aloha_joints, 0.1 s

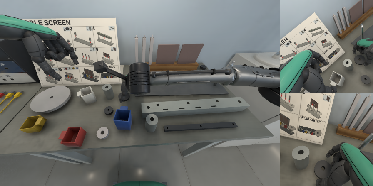R joints 113 27 -94 115 48 -74 112, 541 72 30, 5 37 -93, 99 -14 0, 44, tips 15 6 125, 15 87 126, 6 43 75, -10 40 66, -21 39 60. L joints 107 77 -54 127 89 -82 43, 500 221 192, -2 -14 -99, -99 17 -1, 43, tips 15 -7 124, 15 -87 125, 6 -43 74, -10 -41 66, -21 -39 60. Torso joints 78. Base. Head 0 26. Camera 253 0 349, 67 0 -74, 0 -100 0
[1.866, 1.342, -0.950, 2.212, 1.547, -1.435, 0.759, 0.45, 0.015, -0.007, 0.124, 0.015, -0.087, 0.125, 0.006, -0.043, 0.074, -0.010, -0.041, 0.066, -0.021, -0.039, 0.060, 1.970, 0.468, -1.647, 2.016, 0.841, -1.286, 1.947, 0.46, 0.015, 0.006, 0.125, 0.015, 0.087, 0.126, 0.006, 0.043, 0.075, -0.010, 0.040, 0.066, -0.021, 0.039, 0.060, 0.078, 0.000, 0.000, 0.000, -0.001, 0.454]

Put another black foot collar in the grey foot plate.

[1.864, 1.343, -0.951, 2.213, 1.546, -1.432, 0.759, 0.45, 0.016, -0.007, 0.124, 0.015, -0.087, 0.125, 0.006, -0.043, 0.074, -0.010, -0.041, 0.066, -0.021, -0.039, 0.059, 1.972, 0.462, -1.669, 2.010, 0.831, -1.271, 1.961, 0.46, 0.015, 0.006, 0.125, 0.015, 0.087, 0.126, 0.006, 0.043, 0.075, -0.010, 0.040, 0.067, -0.021, 0.039, 0.060, 0.078, 0.000, 0.000, 0.000, -0.001, 0.454]
